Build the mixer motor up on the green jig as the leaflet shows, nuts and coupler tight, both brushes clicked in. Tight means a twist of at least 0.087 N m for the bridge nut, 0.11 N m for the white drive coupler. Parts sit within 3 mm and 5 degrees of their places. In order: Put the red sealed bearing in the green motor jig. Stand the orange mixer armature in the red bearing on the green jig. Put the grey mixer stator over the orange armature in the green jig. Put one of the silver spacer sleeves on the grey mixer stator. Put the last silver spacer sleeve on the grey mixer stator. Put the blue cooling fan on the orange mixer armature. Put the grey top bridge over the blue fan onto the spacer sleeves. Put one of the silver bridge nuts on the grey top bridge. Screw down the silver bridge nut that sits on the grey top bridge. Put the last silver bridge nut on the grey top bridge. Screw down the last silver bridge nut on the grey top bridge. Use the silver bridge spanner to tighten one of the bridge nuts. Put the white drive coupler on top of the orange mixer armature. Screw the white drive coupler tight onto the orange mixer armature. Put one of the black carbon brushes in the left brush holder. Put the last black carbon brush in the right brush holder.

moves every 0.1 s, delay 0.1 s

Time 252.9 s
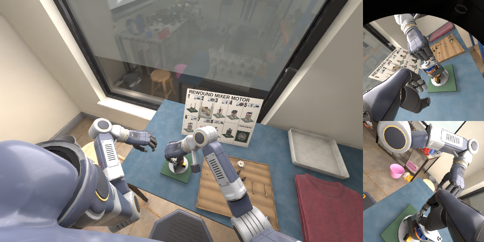C551 R491652314500600500401500511000t516536625i516556626m507544564r490543558l479541552e550628251 L460652330521598503403521488019t515470625i521436625m504435626r488435622l472433609e451634264

R501502498
R501501499
hold
hold
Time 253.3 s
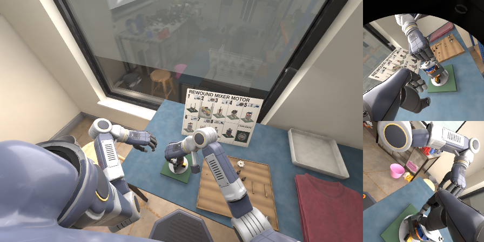C551 R491653314500600500401500511000t516536625i516556626m507544564r490543558l479541552e550629251 L460652330521598503403521488019t515470625i521436625m504435626r488435622l472433609e451634264

Rt500506498i501493498
Rt500502499i500498499
Rt500499500i500501500
Rt501498500i500502500
Rt500497500i499503500
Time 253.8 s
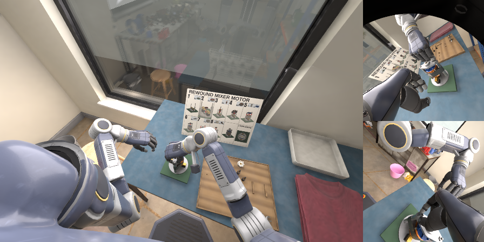C551 R491653314500600500401500511001t516535625i516557626m507544565r490543558l479541552e550629251 L460652330521598503403521488019t515470625i521436625m504435626r488435622l472433609e451634264

Rt500496500i499504500
Rt499495500i499507500m500498503r500498503l500499503
Rt499497500i499505500m500498504r500498504
Rm500499507r500499503
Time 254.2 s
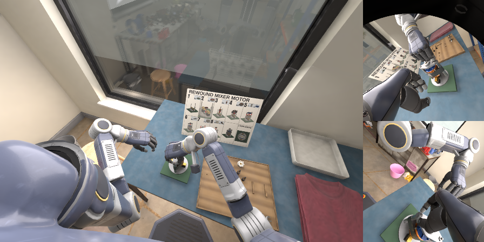C551 R491653314500600500401500511007t516531625i515561626m507544565r490542558l479541553e550629251 L460652330521598503403521488019t515470625i521436625m504435626r488435622l472433609e451634264

Rr500500502l500500502
Rm499501504r500500502
Rm499500502l500500502
Rm500500502r500500502
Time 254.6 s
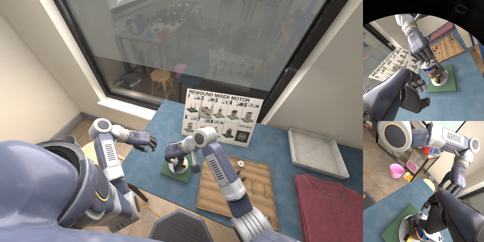C551 R491653314500600500401500511009t515529625i515565626m506543572r490541562l478540556e550629251 L460652330521598503403521488019t515470625i521436625m504435626r488435622l472433609e451634264

Rm500501502r500500502l500500502
Rr500500502
Rr500499502l501499502
hold
Rr500500501
hold
R501500498
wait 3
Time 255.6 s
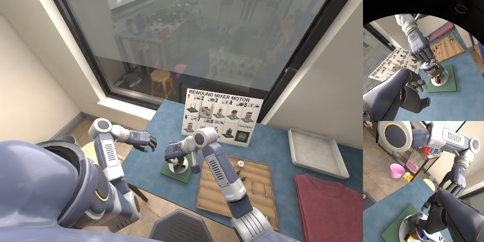C551 R491653313500600500401500511010t515529625i515565626m506544574r490540566l479539559e550629250 L459652330521598503403521488019t515470625i521436625m504435626r488435622l472433609e451634264

Rt500499500i500501500
Rt500490502i499512502
Rt500476502i499526501
Rt500467500i499532499
Rt501468497i501529496
Rt500479496i501518496
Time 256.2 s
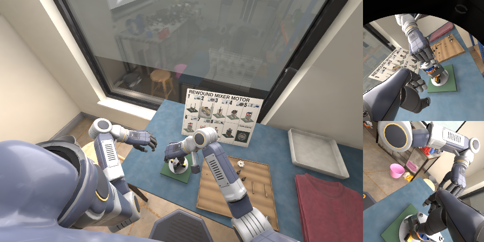C551 R491653313500600500401500511042t515509627i514588628m506544574r490540566l479539559e550629250 L460652330521598503403521488019t515470625i521436625m504435626r488435622l472433609e451634264

hold
hold
hold
R501499499t500506501i500488502
R501498499500499500500t500511501i500483499
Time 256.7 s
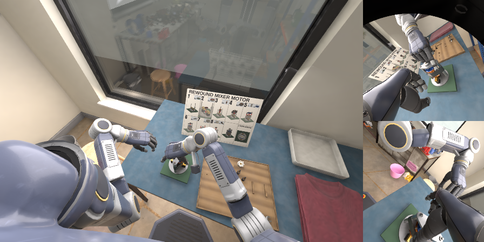C551 R491653313500600500401500511072t515488623i515606624m506544574r490540566l479539559e550629250 L460652330521598503403521488019t515470625i521436625m504435626r488435622l472433609e451634264

Rt500514501i500484497
R500499499t500512498i500488489
Rt500511492i501488484
Rt501513483i502489487
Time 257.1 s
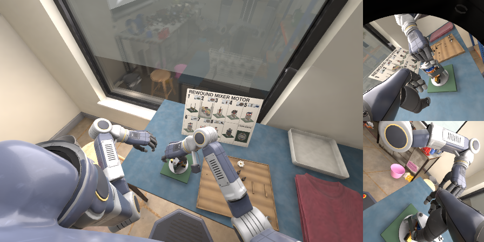C551 R491653314500600500401500510048t515502624i515586621m506544574r490540566l479539559e550628251 L460652330521598503403521488019t515470625i521436625m504435626r488435622l472433609e451634264

R501502499t501510485i502490493
R501506500t501511489i501491498
R501508500t501511496i501489500
R501507500t501510499i500495500
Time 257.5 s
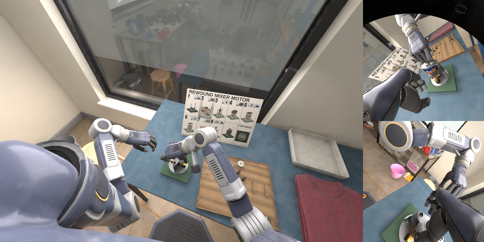C551 R491654314500600500401500510027t516516608i517572608m506544574r490540566l479539559e550629251 L460652330521598503403521488019t515470625i521436625m504435626r488435622l472433609e451634264

R500506500t501510499i501495500
R500505499t499498499i500499499m500500499
Rt499496500i500498500m500499500
R501500499t500499500
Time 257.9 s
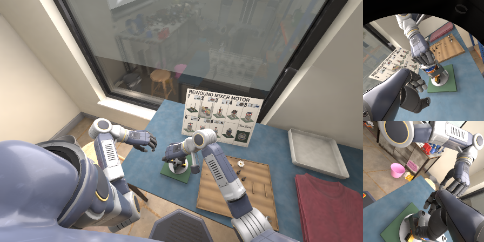C551 R491657314500600500401500510012t517527606i518565608m506544574r490540566l479539559e550629250 L459652330521598503403521488019t515470625i521436625m504435626r488435622l472433609e451634264

Rm500500501
Rt501504500
hold
R501500499t500502499i501497499m500500499r500500499
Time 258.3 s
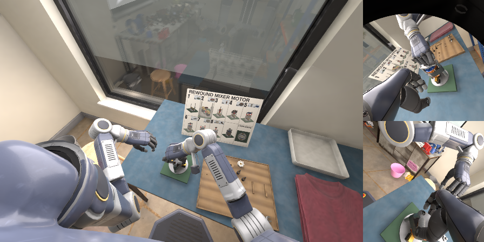C551 R491657314500600500401500510013t517526606i517565608m506543574r490540566l479539559e550629250 L459652330521598503403521488019t515470625i521436625m504435626r488435622l472433609e451634264

R501501499t500503500i500499500m500500499r500500501
Rt500502499i500498499r500500499
Rt500502500i499501500m500500501r500500501
Rt500501500i500501500m500500501
hold
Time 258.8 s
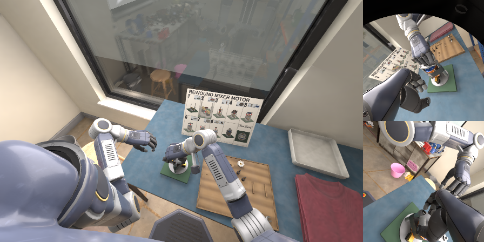C551 R491658314500600500401500510009t517530606i518564608m506543574r490540566l479539559e550629250 L459652330521598503403521488019t515470625i521436625m504435626r488435622l472433609e451634264

Rt500503500i500496500
Rt500505500
Ri500495500
Ri500495500
Ri500495500
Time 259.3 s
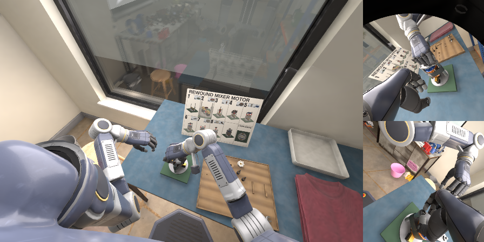C551 R491658314500600500401500510003t517534606i518560608m506543574r490540566l479539559e550629250 L460652330521598503403521488019t515470625i521436625m504435626r488435622l472433609e451634264

Rt500501500i500497500
Rt500502500i500500499
Rt500499500i500498499r500500499
Rt501501498i501495497m500500497r500500497l500500498
Ri501495498
Rt501503499i501495498m500500497r500500497l500500497
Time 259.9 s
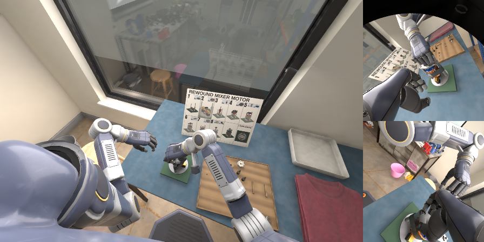C551 R491658314500600500401500510001t517535606i518558608m506543574r490540565l479539559e551629250 L460652330521598503403521488019t515470625i521436625m504435626r488435622l472433609e451634264

Rm500500497r500500497
Rm500500497r500500497l500500498
Rt500502499m500500497r500500497l500501498
Rm500500497r500500497l500501498
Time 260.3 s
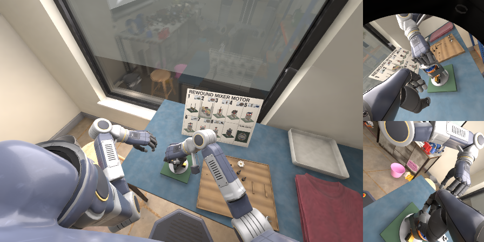C551 R491658314500600500401500510000t518536606i519557608m506544570r490540562l479539556e551629250 L460652330521598503403521488019t515470625i521436625m504435626r488435622l472433609e451634264

Rm500500497l500501498
Rm500500497r500501498l500501498
hold
Rm500501498
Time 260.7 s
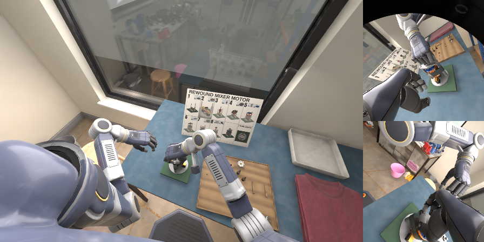C551 R491658314500600500401500510000t518536605i519557608m507544566r490541558l479541553e551629250 L460652329521598503403521488019t515470625i521436625m504435626r488435622l472433609e451634264

Rr499501499
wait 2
Ri500499499m500500501r500499501l500500501
Rt500498500i500504500m500500502r501499502l500500502
Rt499497500i501505500m500500503r501499503
Rt496498500i505503500m500500503r500500503l501499502
Rt492500500i508499500m500500503r500500503l501499502
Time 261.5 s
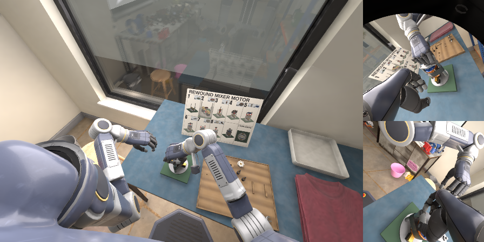C551 R491658314500600500401500510003t518534605i519560608m507544566r490541559l478541554e551629250 L460652330521598503403521488019t515470625i521436625m504435626r488435622l472433609e451634264

Rt490502500i508496500
Rt493503500i505496500m500500502
Rt498504500i501495500r500500501l500500501
Rt503506499i497494498r500500501
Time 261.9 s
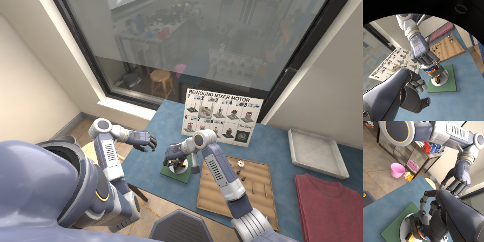C551 R491658314500600500401500510001t508535605i528558608m506544569r490541562l479540556e551629250 L460652330521598503403521488019t515470625i521436625m504435626r488435622l472433609e451634264

Rt505507499i495493498m500500501l500500501
Rt505504499r500500501
Rm500500501l500500501
Rt505502499i498497498
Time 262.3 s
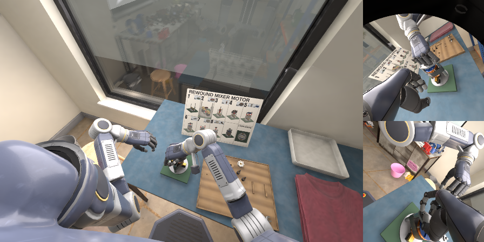C551 R491658314500600500401500510000t510540605i525554608m506544570r490541563l479540557e551629250 L460652330521598503403521488019t515470625i521436625m504435626r488435622l472433609e451634264

Rt505502498i497497497
Rt506502498
Rt506502498i497497497r500500501
Rt506503498i497496497
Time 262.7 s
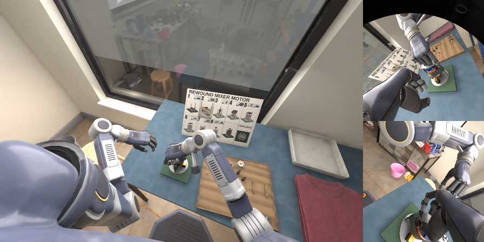C551 R491658314500600500401500510000t513538605i523556608m506544571r490541564l479540558e551629250 L460652330521598503403521488019t515470625i521436625m504435626r488435622l472433609e451634264

Ri497496498m500500501
Rt504504498
Rt502498500i499501500
Rt501497500i499504500
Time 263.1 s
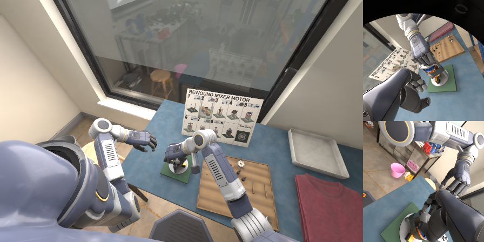C551 R491658314500600500401500510000t518537605i519557608m506544571r490540565l479540558e551629250 L460652330521598503403521488019t515470625i521436625m504435626r488435622l472433609e451634264

Rt501496500i499504499
Rt498498500i502503499
Rt493499500i506500500
Rt490501500i510497500
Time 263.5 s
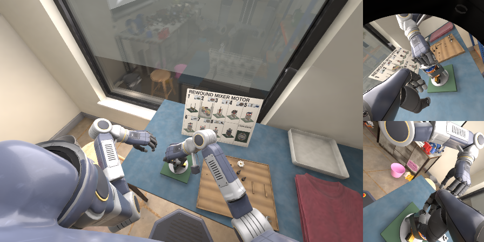C551 R491658314500600500401500510004t519534605i518561608m507544572r490540565l479540558e550629250 L460652330521598503403521488019t515470625i521436625m504435626r488435622l472433609e451634264

Rt490502500i508496500
Rt495504500i503495499
Rt501506500i499494499
Rt505507499i496493498
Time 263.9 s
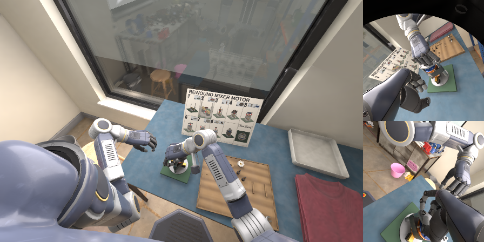C551 R491658314500600500401500510001t508535605i528557608m506544572r490540565l479540558e551629250 L460652330521598503403521488019t515470625i521436625m504435626r488435622l472433609e451634264

Rt506505499i496494499
hold
Rt504502499i497497498
Rt505502499
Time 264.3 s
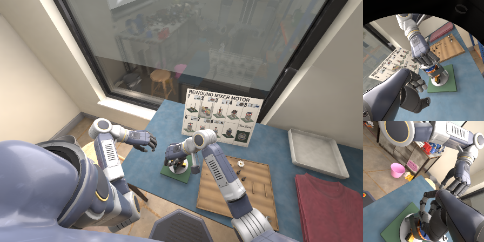C551 R491658314500600500401500510000t511539605i525554608m506544572r490540565l479540558e551629250 L460652330521598503403521488019t515470625i521436625m504435626r488435622l472433609e451634264

Ri496497497
Rt505502498
Rt506503498i496497498
hold
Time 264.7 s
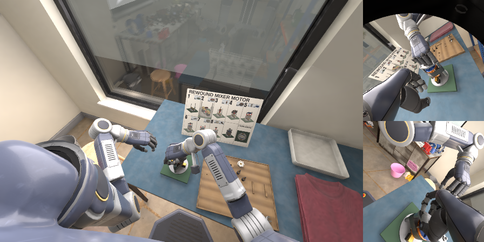C551 R491658314500600500401500510000t514538606i522556608m506544572r490540565l479540558e551629250 L460652330521598503403521488019t515470625i521436625m504435626r488435622l472433609e451634264

Rt505504498
Rt503499500i499500500
Rt502498500i499503500
Rt502496500i499504500
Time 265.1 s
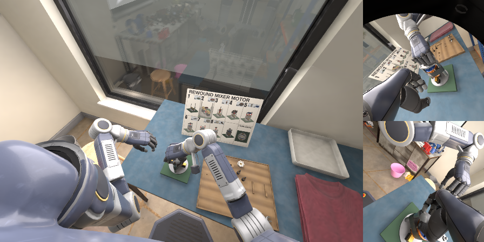C551 R491658314500600500401500510000t518537605i519557609m506544572r490540565l479540558e551629250 L460652330521598503403521488019t515470625i521436625m504435626r488435622l472433609e451634264

Rt499497500i500503499
Rt495498500i505501499
R500500499t490501500i508499499
Rt489502500i509497500
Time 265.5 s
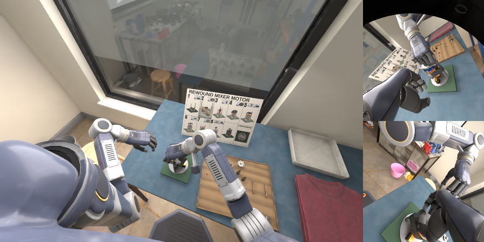C551 R491658314500600500401500510004t518533605i520561608m506544572r490540565l479540558e550629250 L460652330521598503403521488019t515470625i521436625m504435626r488435622l472433609e451634264

Rt493503500i505496500
Rt499505500i500494500
Rt504507499i497493499
Rt505507498i495493498
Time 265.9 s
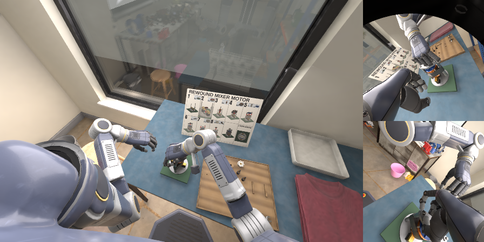C551 R491658314500600500401500510000t508536605i528557608m506544572r491540565l479540558e550629250 L460652330521598503403521488019t515470625i521436625m504435626r488435622l472433609e451634264

Rt505504499
Rt504502499i497497498
Ri498497498
Rt505502499i498498498
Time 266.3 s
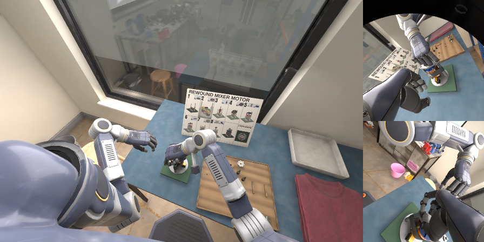C551 R491658314500600500401500510000t511540605i524554608m506544572r490540565l479540558e550629250 L460652330521598503403521488019t515470625i521436625m504435626r488435622l472433609e451634264

Ri497498498
Rt506502498i497498498
Rt506502498i497497498
Ri498496498
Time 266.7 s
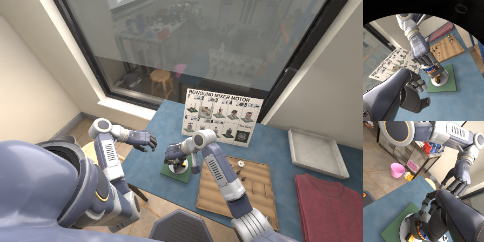C551 R491658315500600500401500510000t515538606i522556608m506544572r490540565l479540558e550629250 L460652330521598503403521488019t515470625i521436625m504435626r488435622l472433609e451634264

Rt504503498
Rt502497501i499502500
Rt502496500i499505500
Rt500495500i499506500
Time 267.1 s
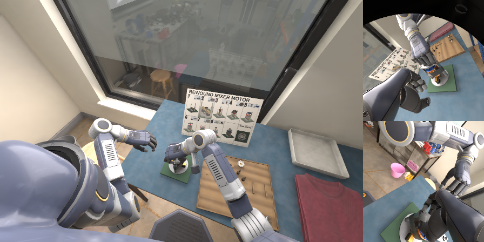C551 R491658314500600500401500510000t519538605i519555608m506544572r490540565l479540558e551629250 L460652330521598503403521488019t515470625i521436625m504435626r488435622l472433609e451634264

Rt496497500i502504500
Rt492500500i507500500
Rt489502501i510497500
Rt491503500i507496500
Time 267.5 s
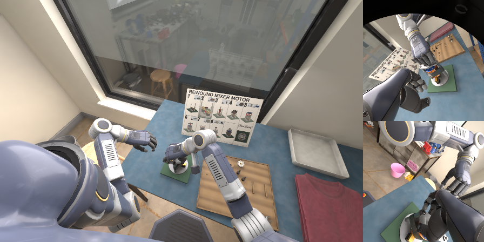C551 R491658314500600500401500510004t516533605i521561608m506545572r490540565l479540558e550629250 L460652330521598503403521488019t515470625i521436625m504435626r488435622l472433609e451634264

Rt496504500i502495499
Rt502506499i498494499
Rt505507499i496493498
Rt505505499
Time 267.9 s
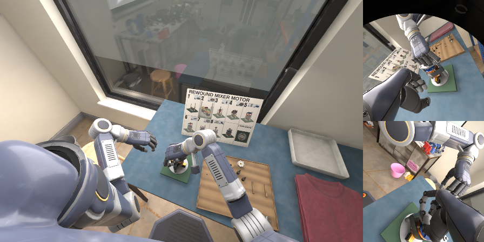C551 R491658314500600500401500510000t508538605i527555608m506545572r490540565l479540558e551629250 L460652330521598503403521488019t515470625i521436625m504435626r488435622l472433609e451634264

Ri497496498
Rt505502499i497497498
Ri496497498
Rt506502498i496497498
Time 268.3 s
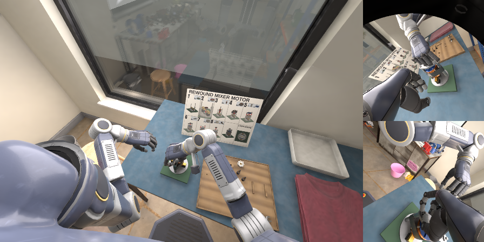C551 R491658314500600500401500510000t511539606i525554608m506545572r490540565l479540558e550629250 L459652330521598503403521488019t515470625i521436625m504435626r488435622l472433609e451634264

Rt506502498i496497498
Rt506503498i497496498
Rt505504498i497496498
Rt505504498
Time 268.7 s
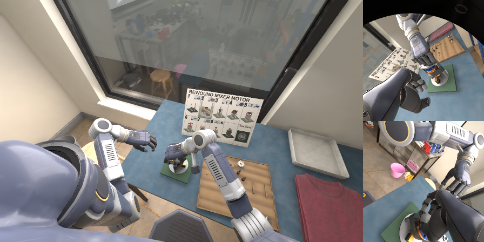C551 R491658315500600500401500510000t516537606i521556609m506545572r490540565l479540558e551629250 L460652330521598503403521488019t515470625i521436625m504435626r488435622l472433609e451634264

Rt502503499
Rt501499499i500501499
Rt501496500i500505500
Rt501495500i499507500
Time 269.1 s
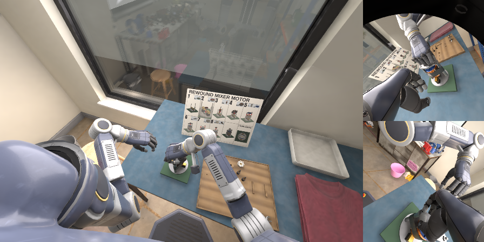C551 R491658314500600500401500510000t519538605i519555608m507544572r490540565l479540558e551629250 L460652330521598503403521488019t515470625i521436625m504435626r488435622l472433609e451634264

hold
Rt500498500
Rt499499500i501501500
Ri501500500
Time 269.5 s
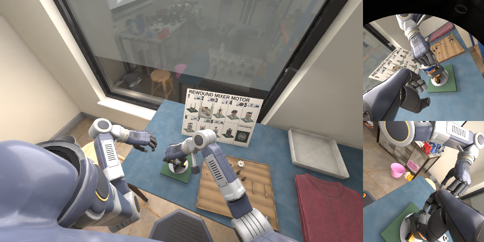C551 R491658314500600500401500510005t519533605i518562608m506544572r490540565l479540558e551629250 L460652330521598503403521488019t515470625i521436625m504435626r488435622l472433609e451634264

Ri499500500
Rt499498502i499501500m500499502r500500501l500499501
Rm500499503l500499502
Rt499499501m500500502
R500498498499501500500m500500501
R500497498
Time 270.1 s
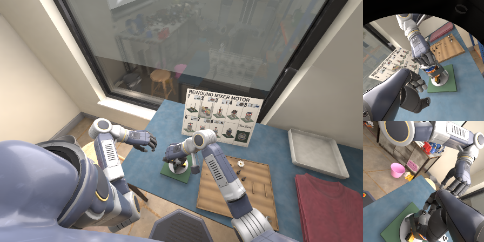C551 R491658314500600500401500510007t518532606i518563608m507544574r490540566l479539559e550629250 L459652330521598503403521488019t515470625i521436625m504435626r488435622l472433609e451634264

hold
hold
hold
Rt500505500i501495500
hold
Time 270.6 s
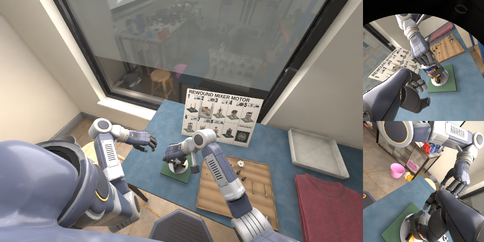C551 R491657314500600499401500511006t518532606i518563608m507544574r490540566l479539560e550629250 L460652330521598503403521488019t515470625i521436625m504435626r488435622l472433609e451634264

Ri501495500
Ri501495500
Rt499496500i500495500
Rt500498499i500499499
Rt500501498i500497497m500500497r500500498l500500498
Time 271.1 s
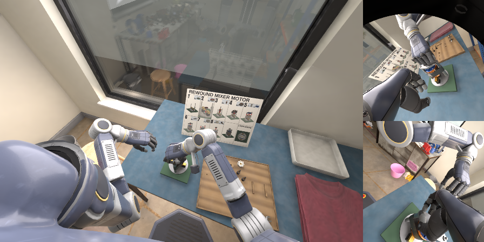C551 R491657314500600499401500511000t518535606i519557609m507544574r490540566l479539560e550629250 L459652330521598503403521488019t515470625i521436625m504435626r488435622l472433609e451634264

Rr500500497l501500497
Rt500503499i500496498m500500497
Rm500500497r500500497l501501497
Ri501496498m500500497r500500497
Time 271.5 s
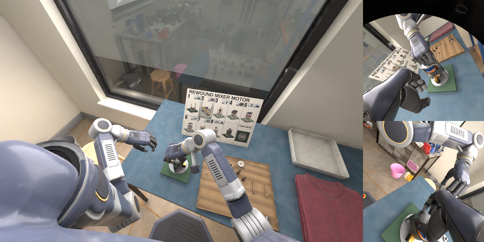C551 R491657314500600499401500511000t518535605i519557608m507544571r491540563l479539557e551629250 L460652330521598503403521488019t515470625i521436625m504435626r488435622l472433609e451634264

Rm500500497l500500498
Rm500500497r499500497l500500498
Rm500500497l500500498
Rm500500497r500501498
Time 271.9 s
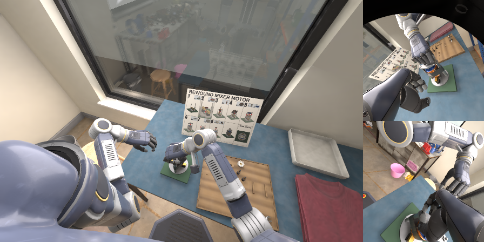C551 R491657314500600499401500511000t517535605i519557608m507544567r490540560l479540554e551629250 L460652330521598503403521488019t515470625i521436625m504435626r488435622l472433609e451634264

Rm500501498l500501499
Rl500501499
Rr499501499
Rr499501499
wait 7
Rt500502499i500498499m500500501r500500501l500500501
Rt500499500i500504500m500500502r500500502l500500502
Rt499498500i501505500m500500503r500499503
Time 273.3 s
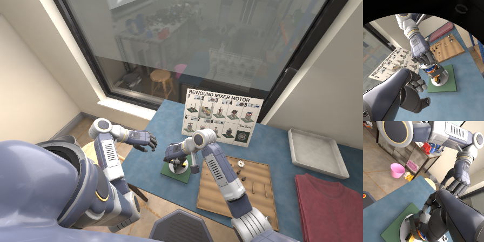C551 R491657314500600499401500511000t517536605i519557608m507545565r490542558l478541553e551629250 L460652330521598503403521488019t515470625i521436625m504435626r488435622l472433609e451634264

Rt497498500i504504500m500500503l501499502
Rt493499500i507500500m500500503r500499502l501499502
Rt491501500i508497500r500500502
Rt493502500i505496500m500500502
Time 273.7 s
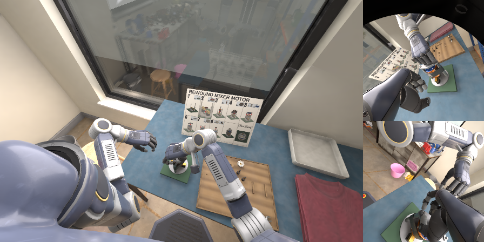C551 R491657314500600499401500511004t513534605i524561608m507545569r490541561l479540555e550629250 L459652330521598503403521488019t515470625i521436625m504435626r488435622l472433609e451634264

Rt498503500i502495500l500500501
Rt503506499i498494499r500500501
Rt505507499i496493498m500500501l500500501
Rt505505499i496495498r500500501
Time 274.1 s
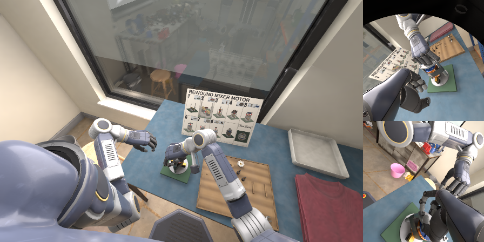C551 R491657314500600499401500511000t510538605i526554607m507545570r490541563l479540557e550629250 L459652330521598503403521488019t515470625i521436625m504435626r488435622l472433609e451634264

hold
Rt505503498i497496498
Ri497497498
Rt505503497i496497497m500500501l500500501
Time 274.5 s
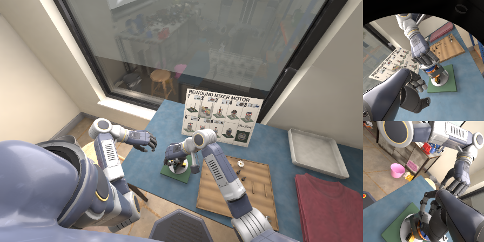C551 R491657314500600499401500511000t512537606i525555608m507545571r490541563l479540557e550629250 L459652330521598503403521488019t515470625i521436625m504435626r488435622l472433609e451634264

Rt505504497r500500501
Rt505504497i496496497
Rt504505497
Rt503505498
